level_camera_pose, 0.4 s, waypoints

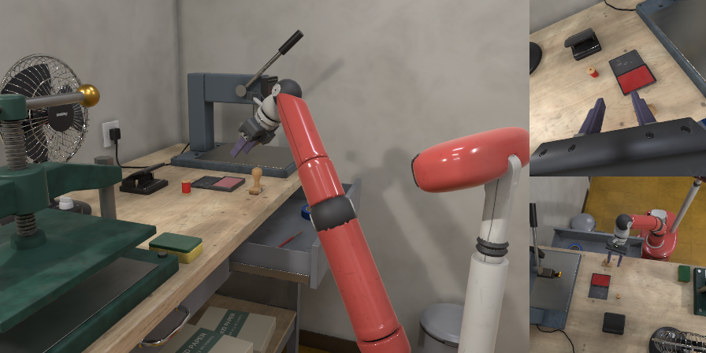R -65 290 1277, -55 75 36, 55 0 84, 46. Camera 578, 0 27 96, 100 -1 0
R484573569445575536555500584046

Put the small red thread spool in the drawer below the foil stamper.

R461580564438570535550500587046
